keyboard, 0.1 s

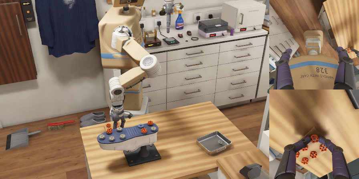R -128 1049 1367, 0 100 -1, -48 0 -88, 18, tips 0 -16 145, 0 18 146. L 186 611 1838, 0 100 0, -14 0 -99, 126, tips 0 75 146, 0 -74 147. Base. Camera 1880, -2 50 87, 100 4 0

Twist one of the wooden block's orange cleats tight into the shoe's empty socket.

R> r1 x15
